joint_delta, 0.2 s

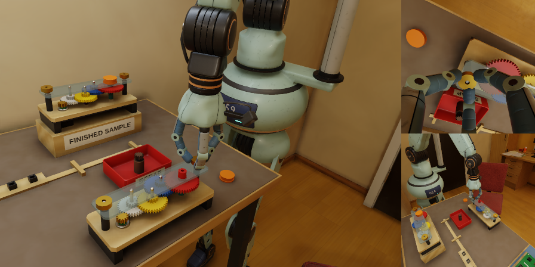R joints -16 33 107 -2 34 33, 457 133 104, 0 0 -100, 96 -26 0, 18, tips 0 -18 146, 14 9 146, -14 10 146. Torso joints 305. Base. Camera 902 434 452, -73 -49 -48, -60 80 10

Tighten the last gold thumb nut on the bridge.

R500500500501503788485t500513494i482490489m516487490 B500500500
